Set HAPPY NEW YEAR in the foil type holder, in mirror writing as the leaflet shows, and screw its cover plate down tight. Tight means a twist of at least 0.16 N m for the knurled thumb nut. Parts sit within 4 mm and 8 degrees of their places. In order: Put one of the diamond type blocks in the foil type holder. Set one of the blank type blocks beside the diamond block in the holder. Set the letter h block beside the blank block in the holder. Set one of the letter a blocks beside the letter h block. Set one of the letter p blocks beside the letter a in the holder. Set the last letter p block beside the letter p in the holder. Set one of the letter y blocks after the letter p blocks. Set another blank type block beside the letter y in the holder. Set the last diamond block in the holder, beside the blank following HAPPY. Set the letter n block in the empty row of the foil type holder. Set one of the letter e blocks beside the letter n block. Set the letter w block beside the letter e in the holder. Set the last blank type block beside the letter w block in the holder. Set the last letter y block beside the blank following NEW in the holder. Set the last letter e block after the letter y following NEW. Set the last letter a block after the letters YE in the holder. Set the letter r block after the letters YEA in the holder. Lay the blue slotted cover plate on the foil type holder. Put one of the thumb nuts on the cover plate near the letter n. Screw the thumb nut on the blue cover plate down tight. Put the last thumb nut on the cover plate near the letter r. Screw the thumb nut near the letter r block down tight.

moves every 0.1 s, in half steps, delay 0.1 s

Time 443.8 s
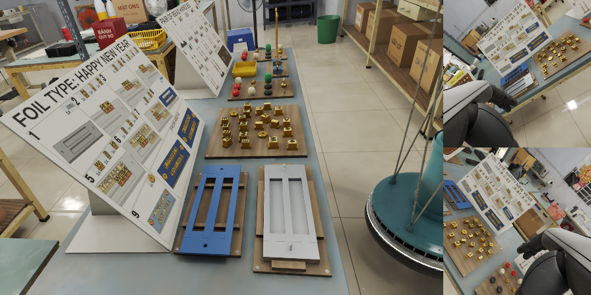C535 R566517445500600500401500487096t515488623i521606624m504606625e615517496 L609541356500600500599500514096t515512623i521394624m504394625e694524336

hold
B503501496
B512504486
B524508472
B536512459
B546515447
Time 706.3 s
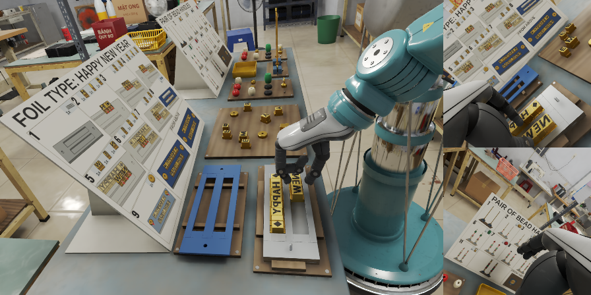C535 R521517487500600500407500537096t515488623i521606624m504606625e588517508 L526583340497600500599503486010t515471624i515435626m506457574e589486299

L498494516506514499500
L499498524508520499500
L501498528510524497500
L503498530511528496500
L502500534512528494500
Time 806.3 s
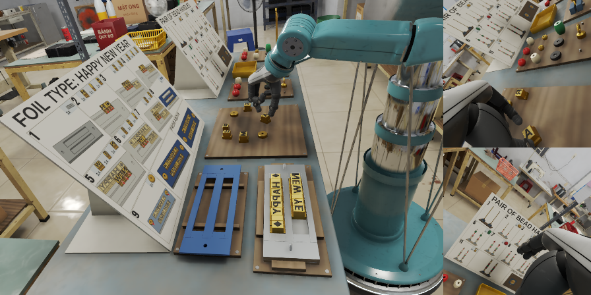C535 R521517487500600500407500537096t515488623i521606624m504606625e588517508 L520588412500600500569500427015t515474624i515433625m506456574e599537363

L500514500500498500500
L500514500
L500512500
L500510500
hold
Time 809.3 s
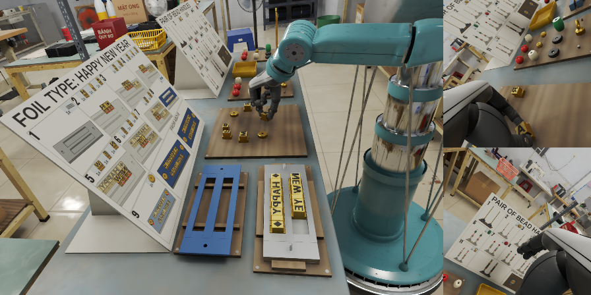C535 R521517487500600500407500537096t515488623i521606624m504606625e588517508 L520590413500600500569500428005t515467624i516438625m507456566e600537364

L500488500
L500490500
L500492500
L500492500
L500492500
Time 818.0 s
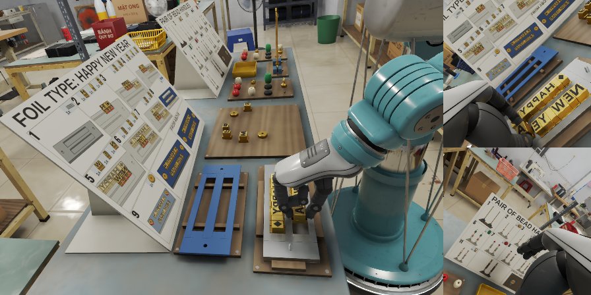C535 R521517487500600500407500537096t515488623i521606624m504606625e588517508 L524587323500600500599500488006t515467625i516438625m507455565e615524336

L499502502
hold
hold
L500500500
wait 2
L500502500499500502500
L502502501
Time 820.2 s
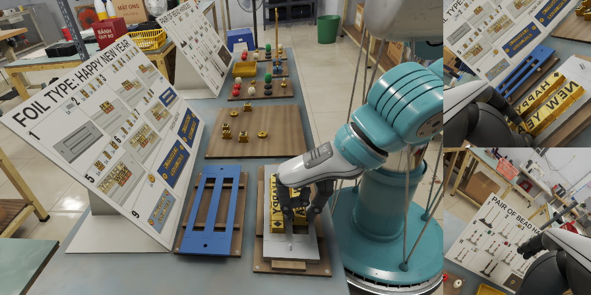C535 R521517487500600500407500537096t515488623i521606624m504606625e588517508 L524589324496600498599504488006t516467625i516438625m507455565e616525339

hold
hold
hold
L499502502t501497499i500503499
Lt501500500i500501500
Lt500501500i500499500
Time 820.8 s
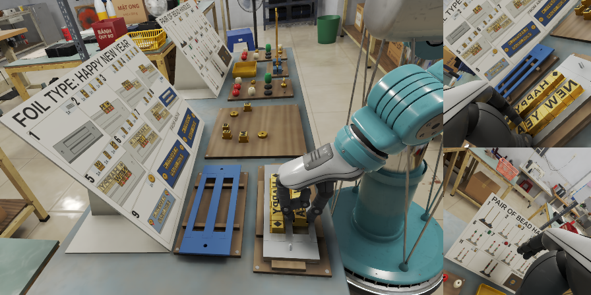C535 R521517487500600500407500537096t515488623i521606624m504606625e588517508 L524590324496600498599504488006t515468625i516438625m507455565e616525339

Lt500502500i500498500
Lt500502500i500498500
Lt500503500i500498500
Li500499500
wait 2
Lt501501500
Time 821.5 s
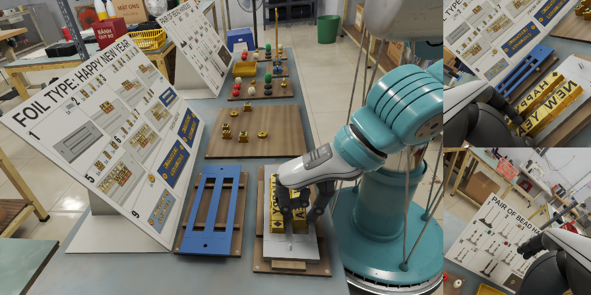C535 R521517487500600500407500537096t515488623i521606624m504606625e588517508 L524590324496600498599504488012t516472625i516435626m507455565e616525339

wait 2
L500496500t500501500m500500502
L500492500t499500500m500501505
L500486500m500500504e503494492
L500482500m500501506
L499480502t500499500m500501505
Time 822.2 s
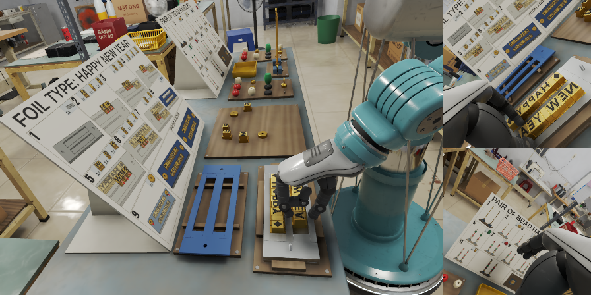C535 R521517487500600500407500537096t515488623i521606624m504606625e588517508 L524587324496600498599503488012t515472625i516435626m507456570e617524338

L499478502
L499476504500504500500
L500480507500508500500t500502500i499498500m499499501
L499486514500514500500
L499494522500520500500m500500501
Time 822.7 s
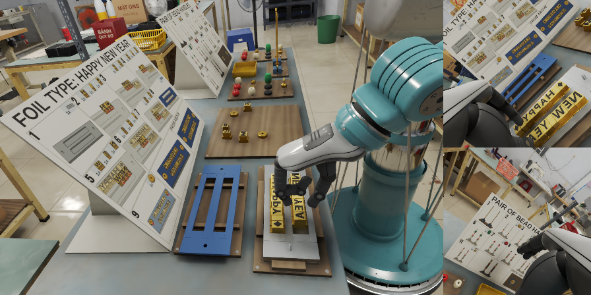C535 R521517487500600500407500537096t515488623i521606624m504606625e588517508 L524582326496600498598504483013t515473625i515434626m506456574e618523336

L497500530501526498500t500501500i500499500
L496502535500530497500e488486469
L497502538500534497500
L496500539501534498500
L496498539501532498500
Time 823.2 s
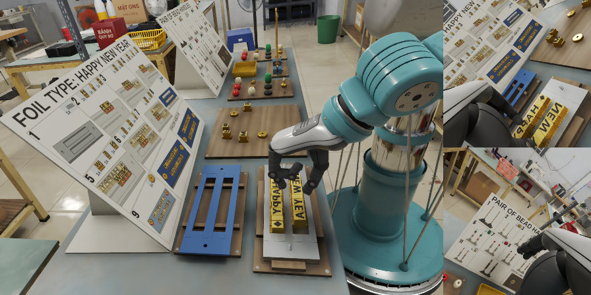C535 R521517487500600500407500537096t515488623i521606624m504606625e588517508 L523582334497600498591502459014t515473625i515433626m506457575e615520330

L497498538501532498500
L497498538501534498500
L495500536501534498500
L495500536500534497500
L497498538500532497500
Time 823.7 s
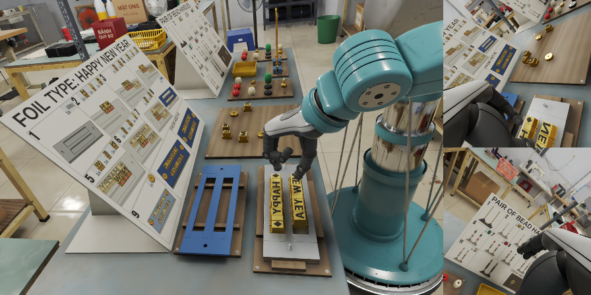C535 R521517487500600500407500537096t515488623i521606624m504606625e588517508 L522582345499600499572501431014t515473625i515433626m506457575e607518324

L498498536501532498500
L496500535501532498500
L496500535501534498500
L496500535501532498500
L496500535500528500500
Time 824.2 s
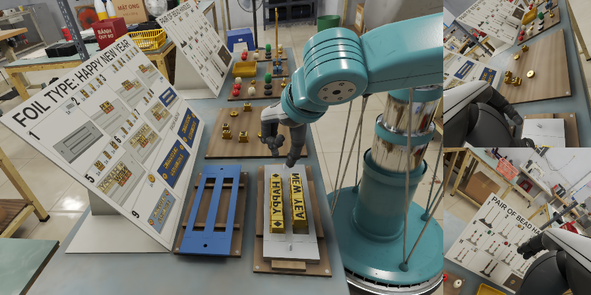C535 R521517487500600500407500537096t515488623i521606624m504606625e588517508 L521581354500600500551500414014t515473625i515433626m506457575e600518321

L499500532500524500500
L499500522501518498500
L499500512501510498500
hold
hold
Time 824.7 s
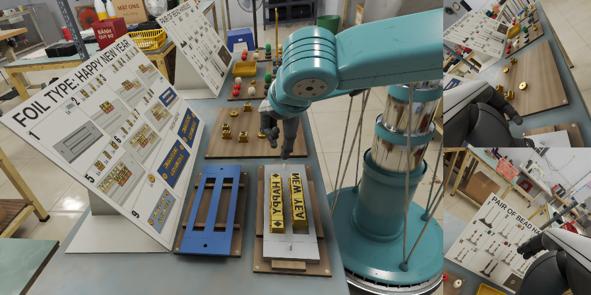C535 R521517487500600500407500537096t515488623i521606624m504606625e588517508 L521581360500600500536500407014t515473625i515433626m506457575e594518320

hold
Le492484481
Le477458458
Le465440446
L500500500e457436448
Le452434454
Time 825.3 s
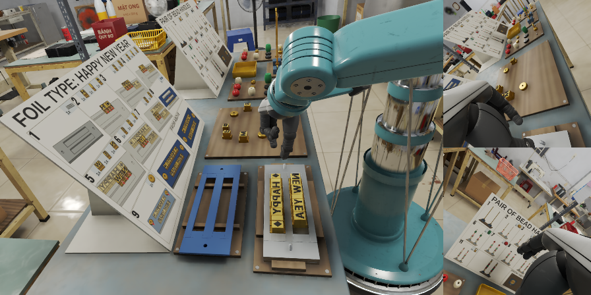C535 R521517487500600500407500537096t515488623i521606624m504606625e588517508 L521581360500600500536500407014t515473625i515433626m506457575e589510313

Le447434460
L500500500e446436469
Le444440478
L500500500502502501500e444444485
Le446450492
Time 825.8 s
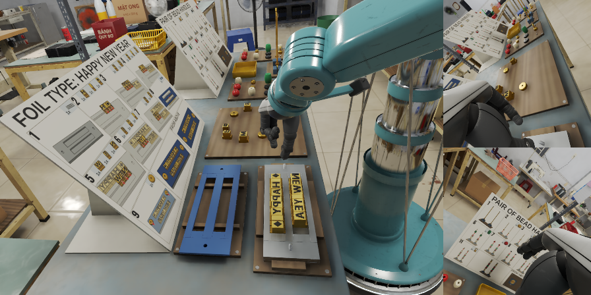C535 R521517487500600500407500537096t515488623i521606624m504606625e588517508 L521582360500600500536500407014t515473625i515433626m506457575e575493303

Le452458497
Le462466501
Le468472503
Le475478504
L500500500
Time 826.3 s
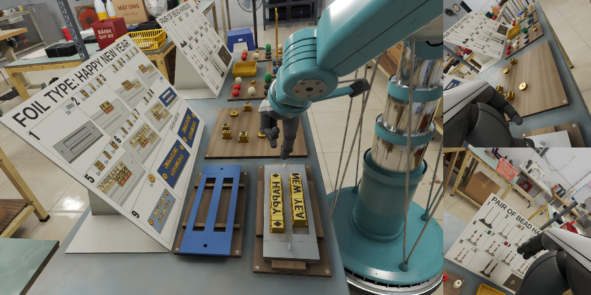C535 R521517487500600500407500537096t515488623i521606624m504606625e588517508 L521582360500600500536500407014t515473625i515433626m506457575e562482303

hold
hold
hold
hold
Le489492502
Le482486504
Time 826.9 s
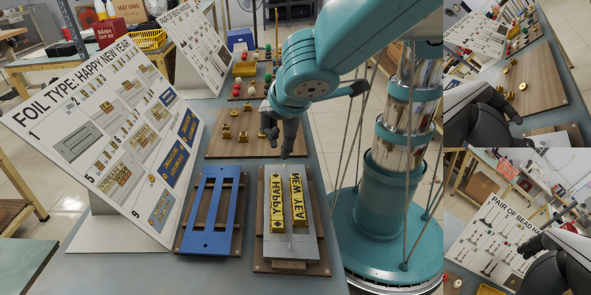C535 R521517487500600500407500537096t515488623i521606624m504606625e588517508 L521582360500600501536501407014t515473625i515433626m506457575e561481303

hold
Le485488504
hold
Le485488504
hold
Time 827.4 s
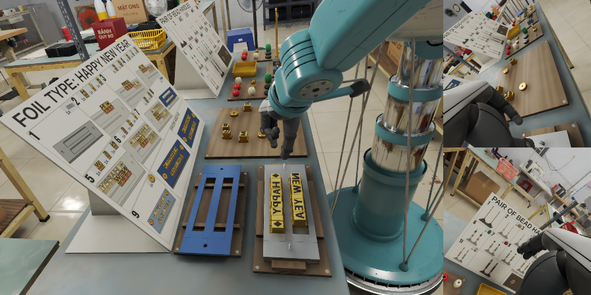C535 R521517487500600500407500537096t515488623i521606624m504606625e588517508 L521582360499600501536501407014t515473625i515433626m506457575e558478304

Le488490503
hold
Le489492504
hold
Le489494504
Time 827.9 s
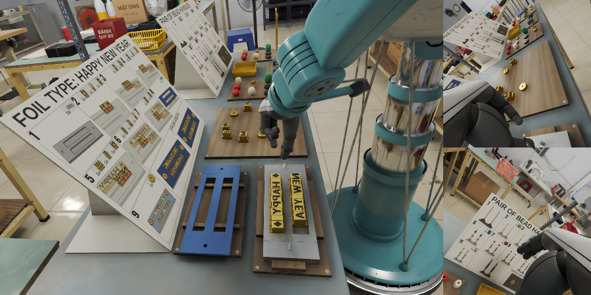C535 R521517487500600500407500537096t515488623i521606624m504606625e588517508 L521582360500600501535501407014t515473625i515433626m506457575e555476305

hold
hold
Le489494504
hold
hold
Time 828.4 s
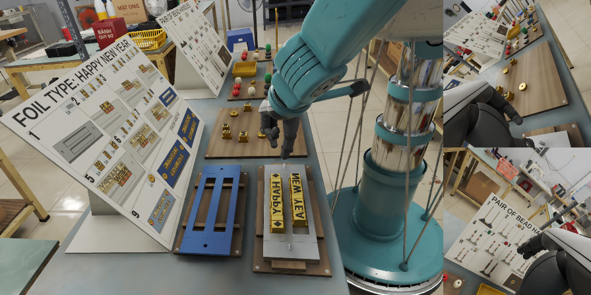C535 R521517487500600500407500537096t515488623i521606624m504606625e588517508 L521582360500600501536501407014t515473625i515433626m506457575e552474306

Le489494504
hold
hold
L502502504498496499500e491496506
L498500513500492500500
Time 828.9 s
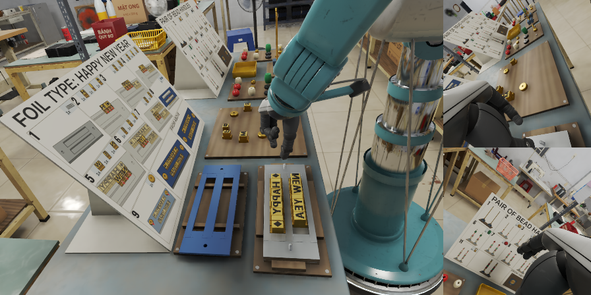C535 R521517487500600500407500537096t515488623i521606624m504606625e588517508 L521582360500600500536500407014t515473625i515433626m506457575e551473307

L496498525500488500500
L498500533500484500500
L494498545500478500500
L492496551500472500500
L488496556500470500500
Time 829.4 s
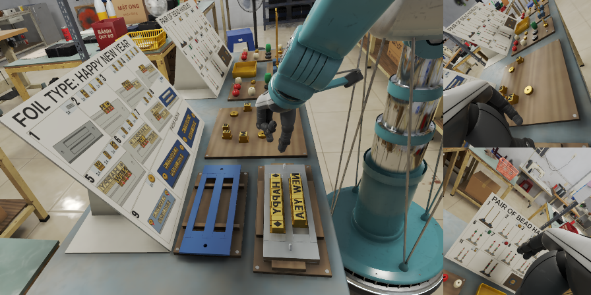C535 R521517487500600500407500537096t515488623i521606624m504606625e588517508 L520582367500600500547500412014t515473625i515433626m506457575e551477307

L485498556500470500500
L486500559500470500500
L490502560500470500500e485540524
L492500557502472501500e482540527
L491500556500472503500
